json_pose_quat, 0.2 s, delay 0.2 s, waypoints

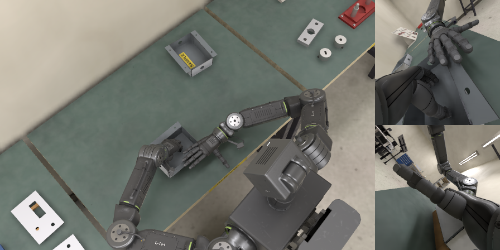R 388 -55 877, 20 59 -78, 1 79 61, 81, tips 104 12 33, 22 121 81, 4 129 85, -14 121 82, -33 103 71. L 467 -8 884, 1 0 -100, -9 100 0, 61, tips 11 -1 104, 17 -76 105, 2 -74 104, -10 -76 102, -23 -78 91. Base. Camera -41 461 2469, 31 -34 -89, -75 -66 -1
{"right": {"position": [0.388, -0.055, 0.877], "rotation": [0.096, 0.035, 0.942, 0.319], "gripper": 0.081, "thumb": [0.104, 0.012, 0.033], "index": [0.022, 0.121, 0.081], "middle": [0.004, 0.129, 0.085], "ring": [-0.014, 0.121, 0.082], "little": [-0.033, 0.103, 0.071]}, "left": {"position": [0.467, -0.008, 0.884], "rotation": [0.006, -0.046, 0.999, 0.000], "gripper": 0.061, "thumb": [0.011, -0.001, 0.104], "index": [0.017, -0.076, 0.105], "middle": [0.002, -0.074, 0.104], "ring": [-0.010, -0.076, 0.102], "little": [-0.023, -0.078, 0.091]}, "base": [0.000, 0.000, 0.000]}

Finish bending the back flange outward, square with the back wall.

{"right": {"position": [0.389, -0.054, 0.863], "rotation": [0.052, 0.046, 0.942, 0.328], "little": [-0.034, 0.103, 0.071]}, "left": {"position": [0.468, -0.006, 0.867], "rotation": [-0.002, -0.045, 0.999, 0.000], "gripper": 0.058, "thumb": [0.012, -0.005, 0.105], "index": [0.018, -0.074, 0.105], "middle": [0.004, -0.073, 0.105]}, "base": [0.000, 0.000, -0.001]}
